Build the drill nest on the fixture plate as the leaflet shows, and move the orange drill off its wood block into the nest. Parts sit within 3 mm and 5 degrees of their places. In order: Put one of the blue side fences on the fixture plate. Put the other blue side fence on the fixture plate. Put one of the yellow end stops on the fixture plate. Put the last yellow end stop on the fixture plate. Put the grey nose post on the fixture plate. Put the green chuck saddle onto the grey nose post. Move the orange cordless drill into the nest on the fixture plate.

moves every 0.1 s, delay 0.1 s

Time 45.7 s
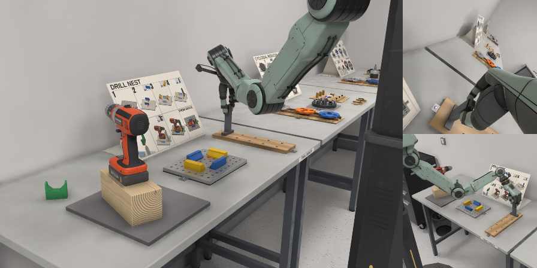C517 R530604677502600503557497582012t519533649i521576651m508553589r487549580e551568572

R500502500t501503498i501494498r500500499
Rt501507497i502489496m500500496r500500496
Rt501511496i502485495
R500501500i502488497m500500496r500500496
Rt501513497m500500496r500500497
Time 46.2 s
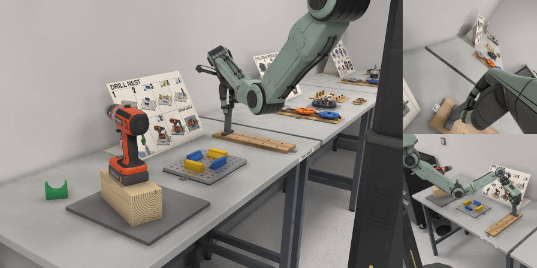C517 R530604677501600503557497582011t519534648i521574650m508553586r487549577e551568572

Ri502488497m500500496r500500497
R500500500m500500496r500500497
R500494500m500500496r500501497
R499487499500499500500
R498481493500495500500m500500497r500501497
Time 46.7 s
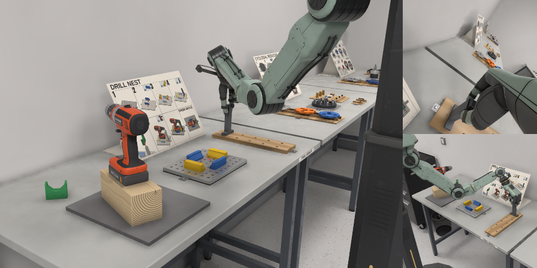C517 R530603677502600503557497582011t519534648i521574650m508553580r487549572e551568572

R497480485500490500500m500501497r500501497
R497483476500484500500
R497487469500479500500
R496492465499476500500t502513497m500500499r500501499
R495496463499475500500
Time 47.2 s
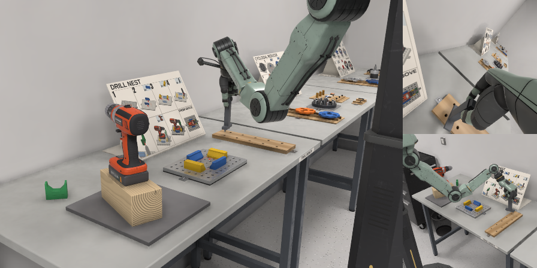C517 R528594667501600504536496593011t519534648i521574650m508554576r487550568e554574565

R494497462499475500500
R494497463499474500500
R494497463499474500500
R494497462499474500500
R495496462499474501500
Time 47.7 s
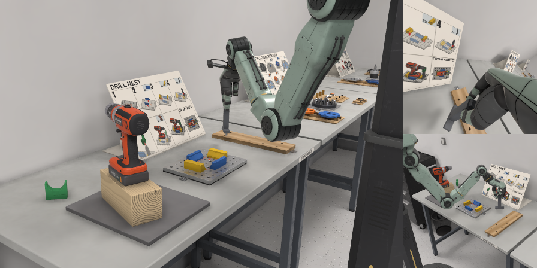C517 R524592646500600504489496599011t520534648i521574650m508554576r487551567e562584551

R496496462499475501500
R495496462499475500500
R495496463498475500500
R495498465498476500500
R496502467499477500500
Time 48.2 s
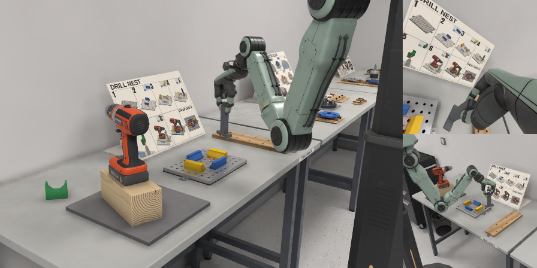C517 R521590625499600504444496583011t520534648i521574650m508554576r487551567e567588542

R496507470499479501500
R496510474498482501500
R497514483498488500500
R499516493499495500500
R500510499
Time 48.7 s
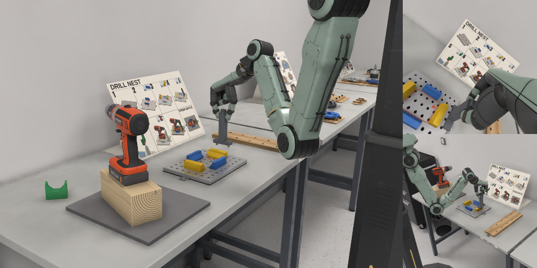C517 R519594609498600502419497558011t520534648i521574650m508554576r487551567e571591535

hold
R500500500
hold
hold
R500501499501501501500
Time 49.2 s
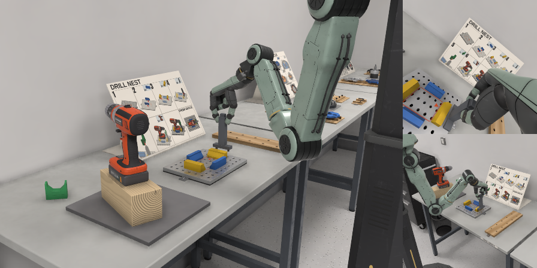C517 R519597609497600502418497558011t520534648i521574650m508554576r487551567e572591533

R500503499502501502500
R500506499501501501500
R500509499
R500510499
R500509499501500500500
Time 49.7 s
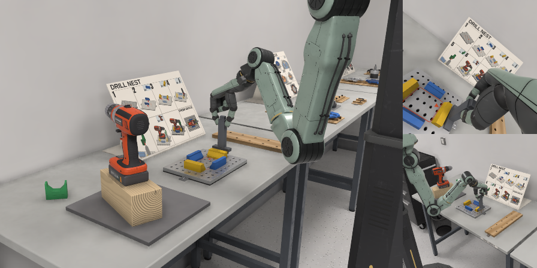C517 R519600609496600503419495559011t520534648i521574650m508554576r487551567e573592529

R500507499
R500505500
R500503500
R500501500
hold
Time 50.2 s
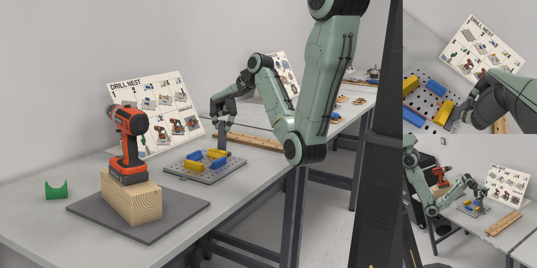C517 R519603609496600504419494559011t520534648i521574650m508554576r487551567e574593527

hold
R500502500t501506499i501494498
R500504500t500499500i500499500
R500503500i500501500
hold
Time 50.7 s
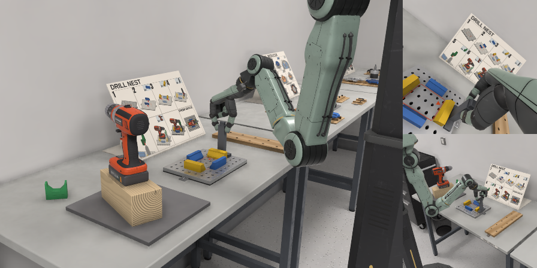C517 R519604609496600504419494559013t519533649i521575651m508554576r487551567e574593526

Rt500499500i500501500
Ri500501500
Rt500495500i499505500m500500501r500500501
Rt500492500i498510499m500500502r500498506
R500498500t500490500i498512499m500499508r500499506
R500495499t500490500i499511500m500500507r500499506
R500486499t500489500i500510500m500500507r500499506
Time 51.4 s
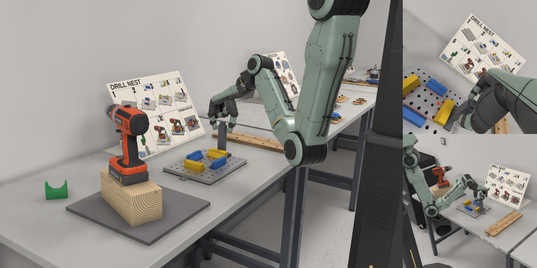C517 R519604609496600504419494559028t519523649i519587650m508553581r487550573e574593526

R499478499t500489500i500510500m500500506r500499505
R495473497499499500500t500489500i500511500m500499505r500499504
R489473493498498501500t500491500i500509500m500499504
R475478484497495502500t500495500i500506500
R462484475495492502500t500499500
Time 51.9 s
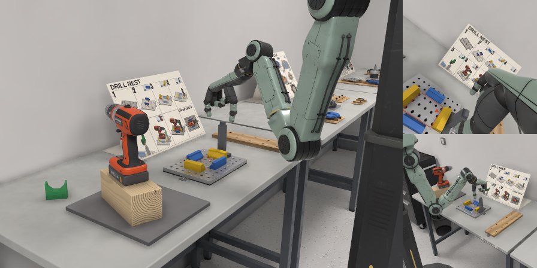C517 R515591606494600503418494557051t519507649i519603650m508552589r487548579e571591533

R454488471495491502500
R451491470495491503500
R452493469494490503500
R454494469493490503500
R453495469494490503500
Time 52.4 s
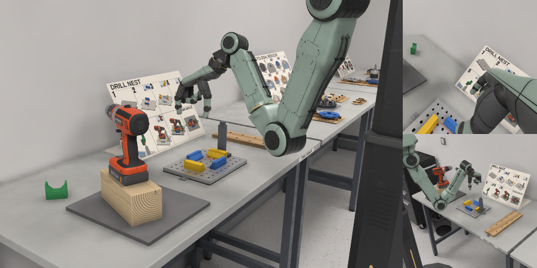C517 R490586589492599492409496542052t519507649i519605650m508552590r487548579e561589537

R451496469494491503500
R450496468494491503500
R450497467493490503500
R450498467493490502500
R451499468494491502500
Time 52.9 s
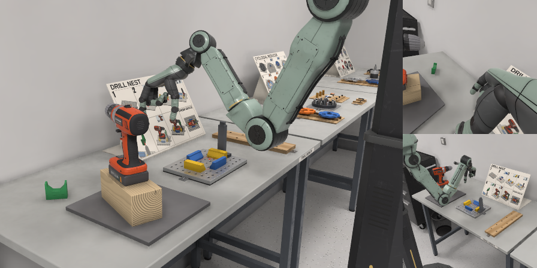C517 R460583568491597477403497523052t519507649i519605650m508552590r487548579e545584539

R452500468494491502500
R453502470494491502500
R459504474494492502500
R466507479495494502500
R477509485497496502500
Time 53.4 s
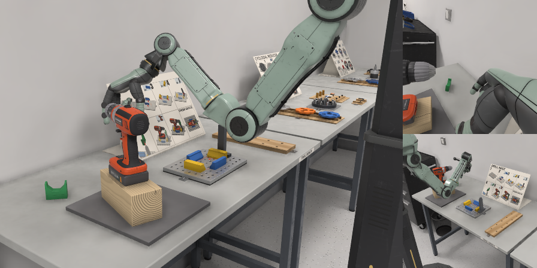C517 R437584552495594466400497508052t519507649i519605650m508552590r487548579e532578539

R487510491498498501500
R494507497
hold
hold
hold
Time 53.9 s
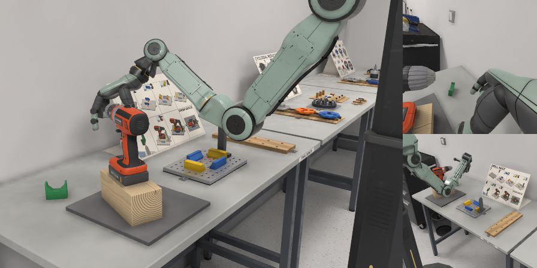C517 R433587550495593464400497506052t519507649i519605650m508552590r487548579e531577538

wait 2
R500502500
R500508500e500509500
R500517500e500518500
R500523500e501522499
R500525500e502521499
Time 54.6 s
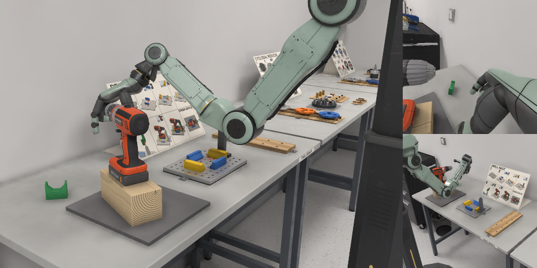C517 R433591550495593464400497506052t519507649i519605650m508552590r487548579e531581538

R500522500e501520499
R500519500e500520500
R500517500e499520500
R500513500e498518501
hold
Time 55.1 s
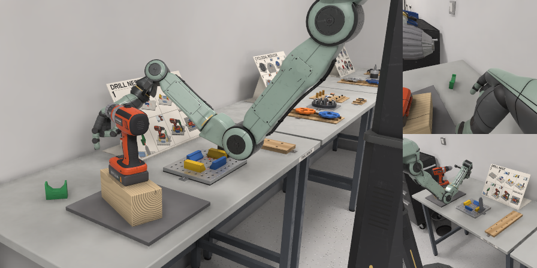C517 R433603550495593464400497506052t519507649i519605650m508552590r487548579e532593538

hold
hold
hold
hold
R497491498500499500500
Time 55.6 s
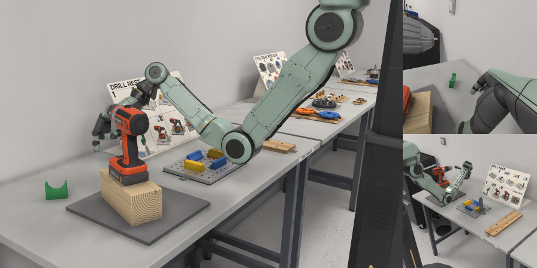C517 R433605550494593464400496506052t519507649i519605650m508552590r487548579e531595538

R493482495499498500500
R481482487498496500500
R468489478496494500500
R459499473495492500500
R455509471495492500500
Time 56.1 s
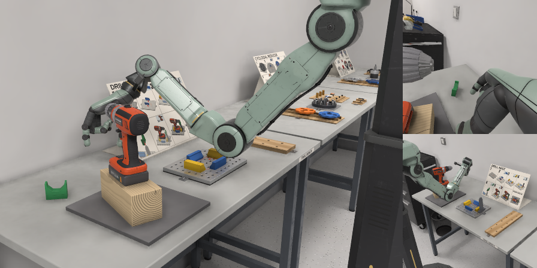C517 R425598544497592461400497500052t519507649i519605650m508552590r487548579e523589539

R458513473495493500500
R463513476496494500500
R467514479497494500500
R471520482497495501500
R476527485497496501500
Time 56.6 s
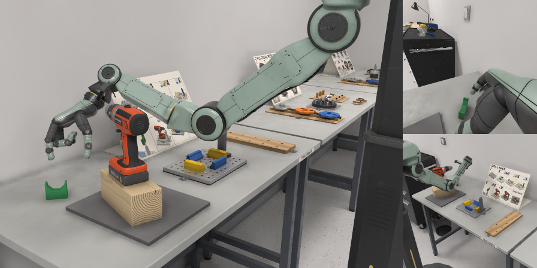C517 R404604529506588453401498485052t519507649i519605650m508552590r487548579e507576537

R484527490
R492523496500500501500
R498515499
hold
hold
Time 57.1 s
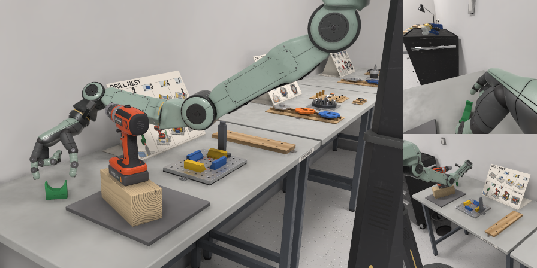C517 R397616524508587451402498481052t519507649i519605650m508552590r487548579e502570537

R501508500t500501500
R502516499t500504500i500496500
R502518499t500508500i500493500
R500515500t500510500i500490500
R500513501t500511500i500489500
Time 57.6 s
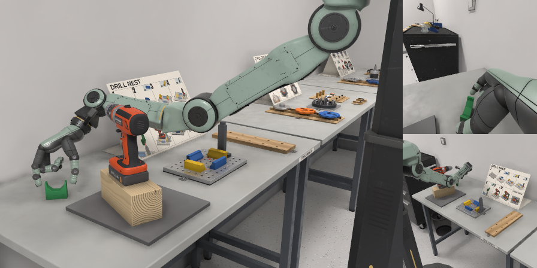C517 R397622524507587451402497482044t519513649i519599650m508552590r487548579e503571536

R500511501t500510500i500489500
R501508500t501510500i501490500
R501505499t500501499i501496499m500500499
R501505499t500506499i501492499m500500497r500500497
Rt500510498i501487498m500499496r500500496
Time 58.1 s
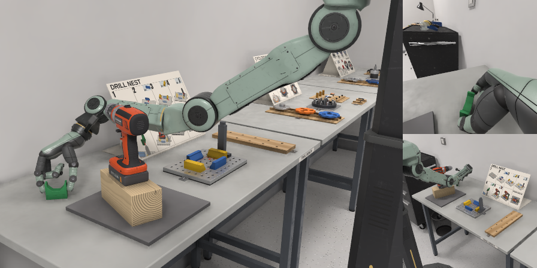C517 R397626524507587451402497482035t520519649i520592650m508552589r487548579e503571536

R500502500t500512499i501489499m500500496
R500500500t500514498i501487498m500500496r500500497
R501495501t500514498m500500496r500500497
R504489503500501500500m500500496r500500497
R512484509500502500500i502487498m500500496r500501497
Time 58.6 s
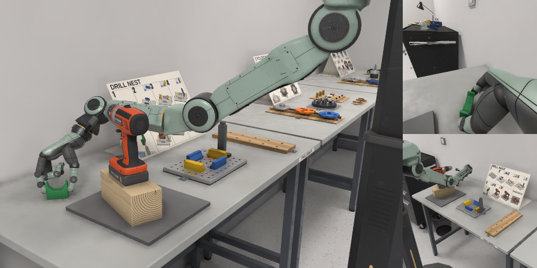C517 R398625524507587451402497482033t519519649i519591650m508552583r487549574e504572536

R521483514500504500500i502486498m500500496r500501497
R528485520499505500500
R534489523499506499500m500501497r500501497
R539491527499507499500
R544493530499508499500
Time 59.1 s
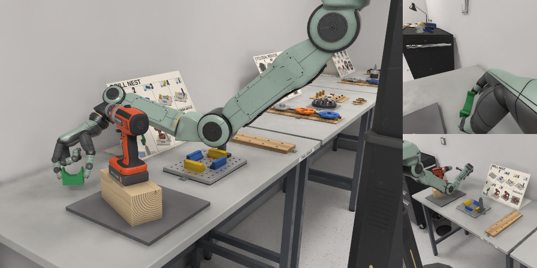C517 R409618533502587451401497490033t519519649i519591650m508552578r487550570e515584537

R546494531499508499500m500501499r500502499
R547496531500507499500
R542500527500506499500
R535506522499505499500
R524510516499504499500
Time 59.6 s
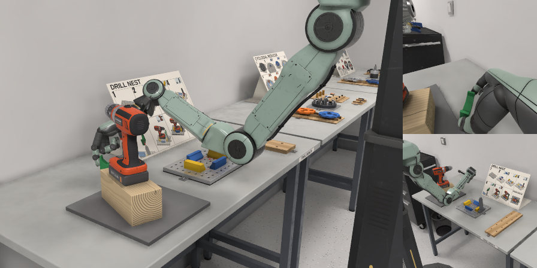C517 R433615549494587451400497506034t519519648i519591650m508554576r487552568e534596539

R514512510
R506509505500501499500
R502504502500500499500
hold
R500500500
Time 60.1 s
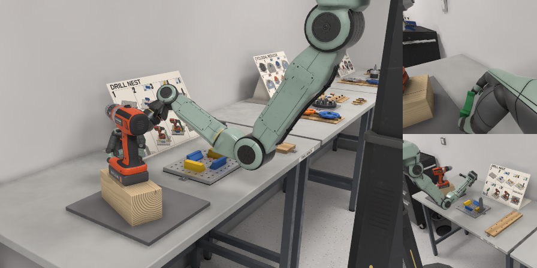C517 R440620554493587451401498510034t519519649i519591650m508554576r487552568e540599538

hold
R500499500
R500494500e501495500
R500489500e501489499
R500484500e501484499
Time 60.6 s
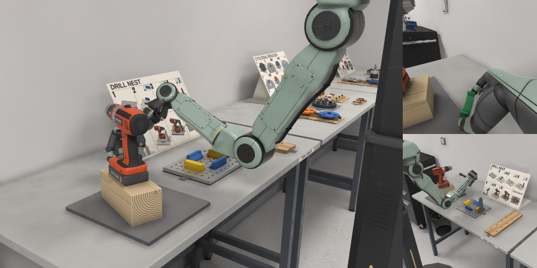C517 R440618554493587451400498510034t519519649i519591650m508554576r487552568e540599539

R501480500e500481500
R500475500e500479500
R500475500e499479500
R500478500e500480500
R500480500e500480500
